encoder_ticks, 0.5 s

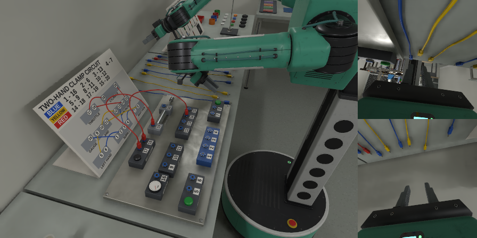R joints 98 28 -112 94 37 -57 -89, 777 -118 208, 81 1 -59, -1 100 0, 40. L joints 83 9 -116 81 138 -86 58, 406 -17 57, -81 1 -59, -2 -100 0, 23. Torso joints 651. Base. Camera 280 953 684, 23 -73 -65, -96 -30 -1
3159,2372,771,3118,2465,1398,1032,40,2991,2146,732,2968,3615,1072,2713,23,651,0,0,2048

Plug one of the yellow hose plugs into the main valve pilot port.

3158,2371,771,3117,2465,1398,1033,40,2971,2111,711,2926,3594,1056,2670,23,652,0,0,2048
